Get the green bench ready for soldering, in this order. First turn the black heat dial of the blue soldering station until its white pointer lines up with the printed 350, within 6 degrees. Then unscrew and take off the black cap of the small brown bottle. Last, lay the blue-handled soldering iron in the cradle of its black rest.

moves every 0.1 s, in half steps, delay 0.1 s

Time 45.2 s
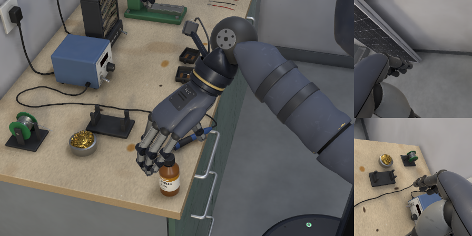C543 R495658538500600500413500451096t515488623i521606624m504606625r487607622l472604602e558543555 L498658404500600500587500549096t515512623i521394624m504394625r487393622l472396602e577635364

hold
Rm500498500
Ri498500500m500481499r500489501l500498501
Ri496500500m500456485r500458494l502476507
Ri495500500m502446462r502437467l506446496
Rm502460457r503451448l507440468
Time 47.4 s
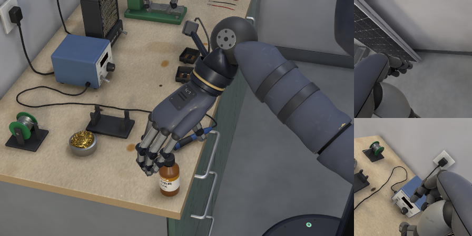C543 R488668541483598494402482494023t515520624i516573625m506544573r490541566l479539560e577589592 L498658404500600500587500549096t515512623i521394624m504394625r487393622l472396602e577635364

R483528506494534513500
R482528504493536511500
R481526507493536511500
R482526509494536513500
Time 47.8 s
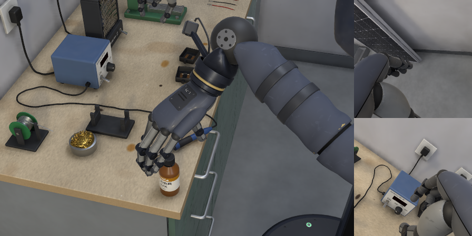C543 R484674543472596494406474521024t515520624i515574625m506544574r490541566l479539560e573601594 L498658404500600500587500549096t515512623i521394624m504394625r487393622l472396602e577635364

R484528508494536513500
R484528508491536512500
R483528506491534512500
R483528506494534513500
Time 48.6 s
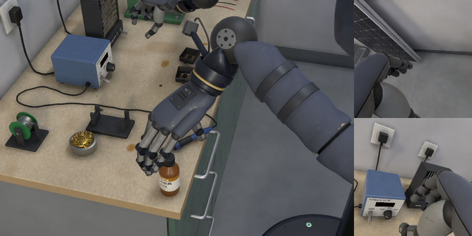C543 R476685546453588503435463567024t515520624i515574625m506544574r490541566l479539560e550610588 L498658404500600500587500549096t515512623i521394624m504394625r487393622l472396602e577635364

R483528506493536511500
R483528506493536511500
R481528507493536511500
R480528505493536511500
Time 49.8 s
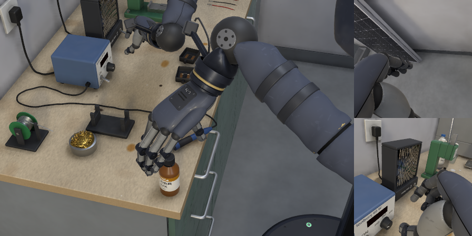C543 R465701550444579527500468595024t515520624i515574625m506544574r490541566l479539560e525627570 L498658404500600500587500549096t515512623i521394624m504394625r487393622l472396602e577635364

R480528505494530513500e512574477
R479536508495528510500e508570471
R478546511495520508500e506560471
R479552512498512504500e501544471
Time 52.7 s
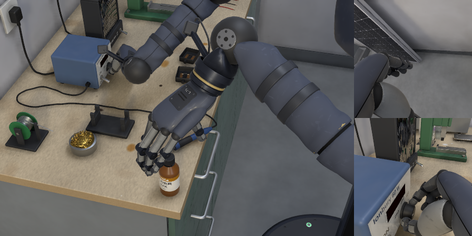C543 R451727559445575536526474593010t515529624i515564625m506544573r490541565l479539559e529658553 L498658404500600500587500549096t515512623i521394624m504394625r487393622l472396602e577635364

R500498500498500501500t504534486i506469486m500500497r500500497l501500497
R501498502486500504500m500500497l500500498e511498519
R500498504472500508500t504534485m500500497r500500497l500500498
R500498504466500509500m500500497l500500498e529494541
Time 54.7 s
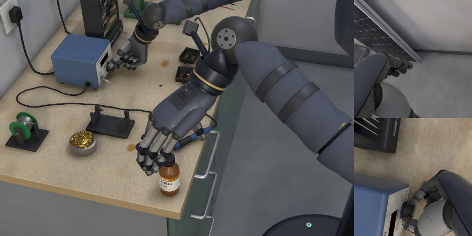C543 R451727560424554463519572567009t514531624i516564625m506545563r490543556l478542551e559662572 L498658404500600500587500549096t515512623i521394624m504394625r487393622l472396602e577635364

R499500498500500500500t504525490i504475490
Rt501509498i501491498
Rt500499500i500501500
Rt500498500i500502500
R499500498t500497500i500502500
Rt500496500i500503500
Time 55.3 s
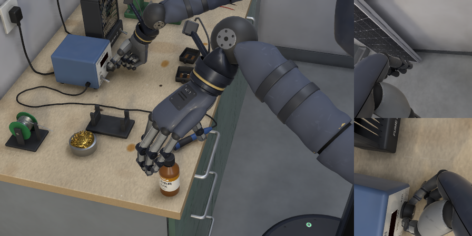C543 R451727560424554463519572567012t514529624i515567625m506545563r490543556l478542551e559662572 L498658404500600500587500549096t515512623i521394624m504394625r487393622l472396602e577635364

Rt500491500i500508500m500499505r500498504l500499504
Rt501492500i500508500m500499506l500499503
Rt501495500i500504500m500500506r500498507l501498505
Ri500499500m500500506r500499504l500500503
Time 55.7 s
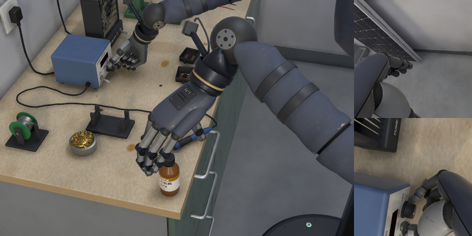C543 R451727560424554463519572567023t514521624i515575625m506544567r490542559l478541553e559662572 L498658404500600500587500549096t515512623i521394624m504394625r487393622l472396602e577635364

R503498501m500499505r500500504l500500503
R516488507i500499500r500500502l500500502e521504504
R533474515500498500500m500500502r500500502e541504510
R541458522500494504500r500500502l500500501e555490525
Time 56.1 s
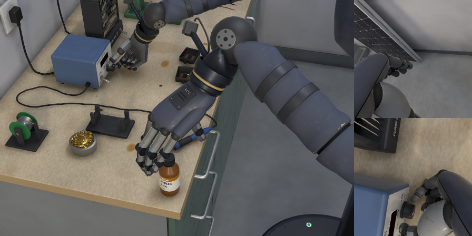C543 R452726560424554463519572567024t515519624i515574625m506543573r490541564l478540557e560663572 L498658404500600500587500549096t515512623i521394624m504394625r487393622l472396602e577635364

R540444523498488508500l500500501
R531432516497480514500r500499501
R520426509497474518500
R512432493497470518500l501500501
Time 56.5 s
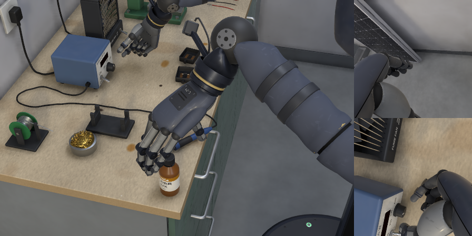C543 R460715564425550456509573567024t515519624i515574625m506544574r490541566l478540558e572658579 L498658404500600500587500549096t515512623i521394624m504394625r487393622l472396602e577635364

R508442474495468519500l501499501e526466524 L500500500500502500500t500496501i500504501m500504500r500504500l500503502
R505458450496468521500e518478515 L500504507500510500500t500489501i500512501m500512500r500512500l500509505
R504472430496468521500e510490505 L498508515500522500500t500489501i500514501m500512500r500512500
R504480418496468521500e503498501 L496514521500532500500t500488500i500511500m500512500r500512500l501509504
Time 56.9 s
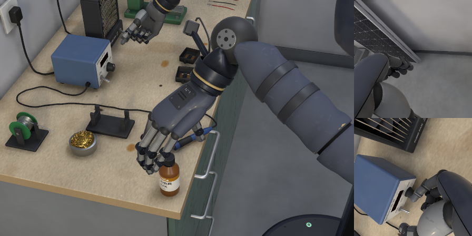C543 R462702558431538439483574565024t515519624i515574625m506544574r490540566l479539559e578651584 L498658405500600500589500547092t515507624i521400626m504399625r487399622l472399604e577635364

R502484415496468521500e494498501 L496514524500536500500t500495500i500501500m500501500r500506500l501506502
R501484413496468521500 L498516527500538500500t500487500i500506500m500504500r500506500l501506502
R502484415496466521500t500496500i500505500 L498514527501538502500t500496500i500503500m500504500r500503500l500501500
R502488419495466519500t500489500i500511500 L498514527501538502500t500497500i500504500r500504500l500502501
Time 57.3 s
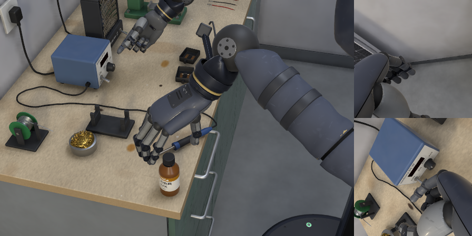C543 R463698540442527423458571556024t515519624i515574625m506544574r490540566l479539560e577651584 L498661410500600500597500523071t515495625i521410626m504408625r488410622l473410609e578636363

R506494426495468519500 L496514528500538500500t500498500m500501500r500502500
R508498436497470518500i500506500e461470510 L497516525500536500500t501480498i500510500m500504500
R508502448499472517500e482506494 L496514524500534500500t500501500i500501500m500503500
R509504450497472518500e512560469 L497512523500534500500m500502500l499499499
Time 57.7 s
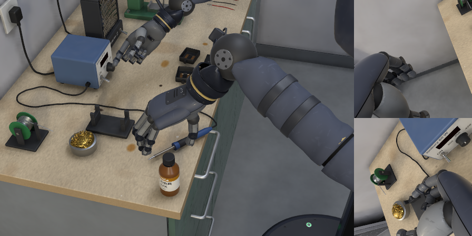C543 R465696523459517410436565541040t515509624i515585625m506544574r490540566l479539560e570646586 L497664416500600500600500495057t515486624i521416626m504412625r488414622l473411609e579638363

R513504445495470519500 L498512527502538499500
R513504441496468521500 L498514527503538501500
R512504439496466521500 L498514527501538502500
R512504439496466521500 L497516525500538500500
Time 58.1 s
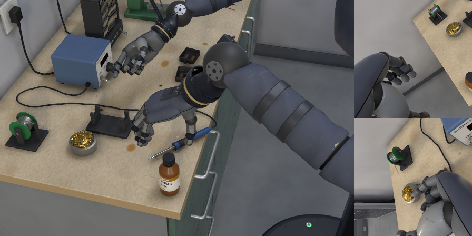C543 R468696512477510403421556525041t515508624i515585626m506544574r490540566l479539560e573661577 L496667422500600500595500468062t515492625i521415626m504415625r488414622l473414610e579639364

R510504440496468521500 L495516526500538500500l500497499
R511504442498468520500 L496514528500538500500
R513504441498468520500 L498514527500540500500
R513504441496468521500 L498516527500540500500l499497499
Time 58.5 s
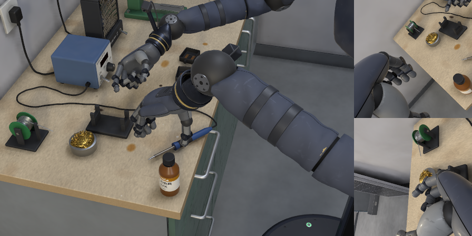C543 R471697498500506400410543502041t515508624i515585626m506544574r490540566l479539560e570673565 L495670427500600500582500443062t515492625i521415626m504415625r488414622l473413610e577639366

R510506440496468521500 L498518527500538500500t500499500m500501500r500501500l499498499
R511508442496468521500t500491500i500509500 L498524527500538500500t500495500i500504500m500505500r500505500l499501499
R511510442498468520500t500483500i500517499 L499530529500538500500l500500499
R514516442498468520500t500481499i500518498 L500536531502538499500t500496500i500504500m500505500r500505500
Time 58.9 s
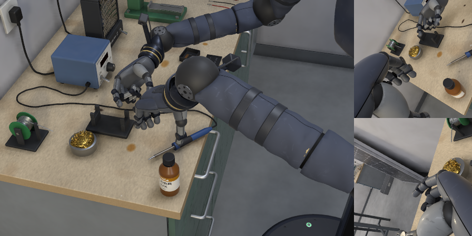C543 R474698486523505403406529479044t515506624i515587626m506544574r490540566l479539560e563678555 L495674433500600499562500422060t515491625i521416626m504416625r488415622l473415610e573640371

R515518444496468521500 L500538531502540499500t500496500m500501500l499501498
R515520444496468521500 L500538531501540502500t501484498i500508499m500504499
R515518444498468520500 L500538531501538502500t500495499i500503499m500502499e481498538
R517520443497470518500 L501538528500536500500t500503500i500499500m499500500e477486535
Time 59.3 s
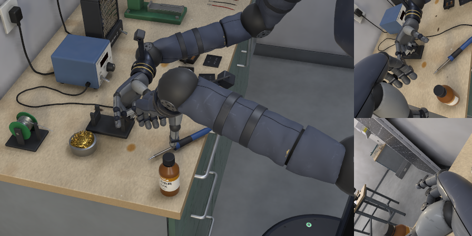C543 R478702474544508411411514457071t515488623i515605624m506544574r490540566l479539560e554681545 L495682440500600500537500407046t515482624i521421625m504421625r488420622l473419610e570643380

R518524445497472518500 L499536526500536500500m500498501e476482538
R520530448499478514500 L500530523500530500500e481484535
R521532454499484510500 L500520516500520500500e487488524
R521530466 L501510506498510501500
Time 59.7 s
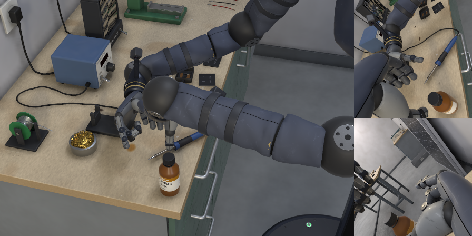C543 R482707462560513421420502439072t515487623i515605624m506544574r490540566l479539559e546681534 L495690446500600500512500401049t515485624i521421625m504421626r488420622l472418609e565640388

R517524478501498502500 L501502502
R512516488
R504506495
hold
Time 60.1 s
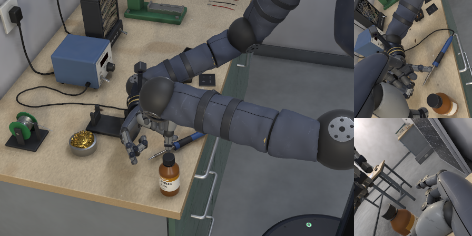C543 R486713457563514423423500436072t515487623i515605624m506544574r490540566l479539559e545682530 L495691447500600500508500400050t515485624i521420625m504420626r488420622l472418609e564639389

hold
hold
hold
Ri501500500m500500504r500500501
Ri503500500m499501520r500498512l500499504
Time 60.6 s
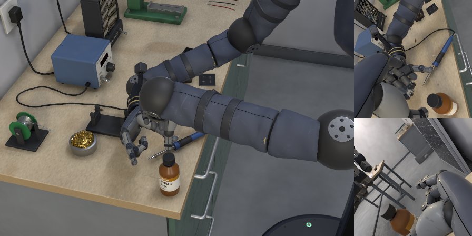C543 R486713457563514423423500437072t515487623i515605624m506544574r490540566l479539560e545682530 L495691447500600500508500400050t515485624i521420625m504420626r488420622l472418609e564639389

Ri505501500m498522541r498513541l501501526
Ri505501500m498555544r497540553l497524546
Rm499553527r497564538l491558538
Rm500539507r500547514l491559516
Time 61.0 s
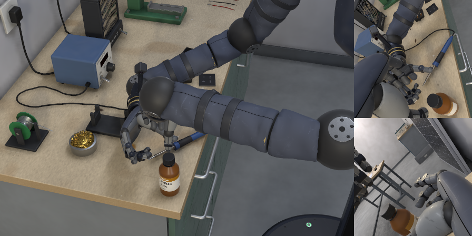C543 R486713457563514423423500437090t515487623i521606624m504580624r488564618l477550600e545682530 L495691447500600500508500400050t515485624i521420625m504420626r488420622l472418609e564639389

Rm500517500r500524500l497536498
Rr500512498l501513495
Rl501507496
Lt500501500i500499500
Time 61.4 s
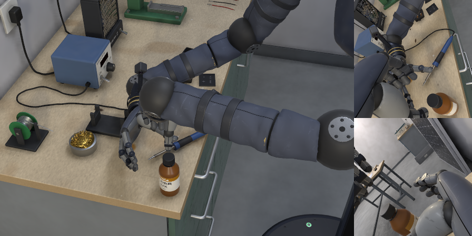C543 R486713457563514423423500437096t515487623i521606624m504606625r487604622l472600605e545682530 L495691447500600500508500400050t515485624i521420625m504420626r488420622l472418609e564639389

Lt500506501i501493501m500497500r500505499l500501500
Lt500515501i501487501m501488501r500519490l502515499
Lt500522499i502479499m502479500r502537468l506537485
Lt500520498i502482498m502478499r502532452l507541463
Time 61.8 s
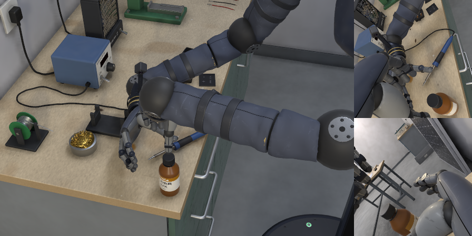C543 R486713457563514423423500437096t515487623i521606624m504606625r487607621l472602603e545682530 L495691447500600500508500400070t515496625i522410627m505412626r488435615l473428608e564639389

Lt500513498i502488498r502517461l504524454
Lr501503481l501506471
Li500499500
Lr500500498l501500498
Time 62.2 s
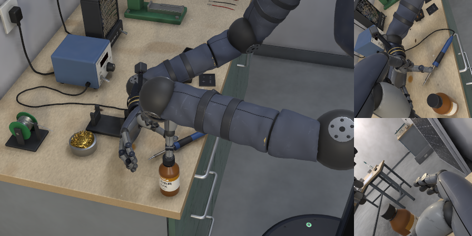C543 R486713457563514423423500437096t515487623i521606624m504606625r487607621l472602603e545682530 L495691447500600500508500400096t515512623i524394624m506394625r490460570l479462563e564639389

Lr500500498
Lr500500498l500500498
Lr500500498
hold
Ll500499499
Lr500499499
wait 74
R515508482 L502508499t500498500i500504501m500502500
R529516463 L501514497t500490501i500513501m500511500e500498500
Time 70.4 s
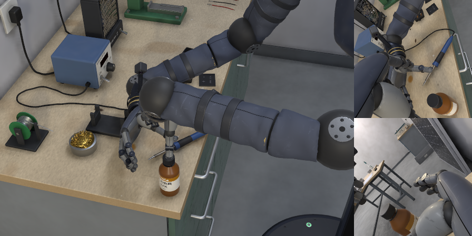C543 R486713457563514423423500437096t515487623i521606624m504606625r487607621l472602603e545682530 L495691447500600500508500400096t515512623i524394624m506394625r490460566l479461560e564639389

R542524449 L502520496t500488501i500514500m500513500e499496498
R546526444 L501522495t500487501i500511500m500512500e500500500
R546526444 L502524496t500491500i500512500m500512500e500502500
R538520451 L501520497t500494500i500511500m500512500e498500501
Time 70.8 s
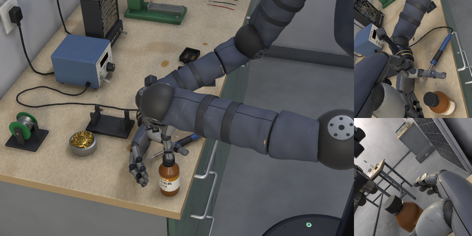C543 R494717447563514423423500437096t515487623i521606624m504606625r487607621l472602603e551685526 L495695446500600500508500400077t515500624i524409625m506407625r490460566l479461560e564639389

R531516462 L499514498t500495500i500505500m500510500e498498501
R525512471 L500510500t500491500i500503500m500505500e498496501
R518508480 Lt500495500i500504500
R512506488 Lt501480498i499512499m500509498r500500498l500500498
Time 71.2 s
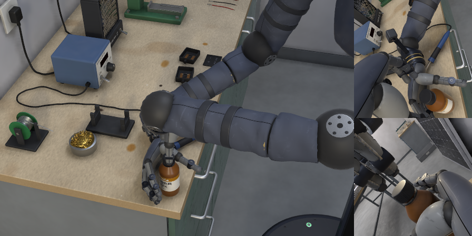C543 R500721439563514423423500437096t515487623i521606624m504606625r487607621l472602603e555687522 L495699446500600500508500400057t515491624i524419625m506420625r490460566l479461560e564638389

R506502494 Lt500499500i500501500m500501500r499500500l501500500
Lt500501500i500497500r500500501l500500501
Lr500500501l500500501
Rt500509502i500492502m500496500r500495500l500496502
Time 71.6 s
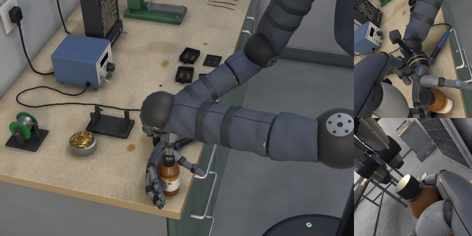C543 R502722437563514423423500437096t515487623i521606624m504606625r487607621l472602603e556687521 L495699446500600500508500400046t515484624i523423625m506422625r490460566l479461559e564638389

Rt500510502i500490502m500495500r500494500l500495502
Rr500495500l500495502
Rt500505500i500495500m500495500r500494500l500495502
Ri500496500m500495500r500494500l500494502
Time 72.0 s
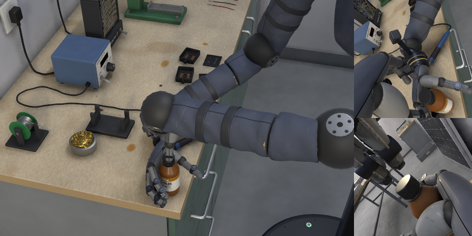C543 R502722437563514423423500437087t515497625i521597626m504602625r487601621l473595607e556687521 L495699446500600500508500400050t515485624i523421625m506421625r490460566l479461560e564638389

Rt500503500i500497500m500495500r500494500l499494501
Rt500504500i500496500m500495500r500494500l499497500
R500500500t500504500m500495500r500494500l499505499
Rt500504500i500496500m500495500r500494500
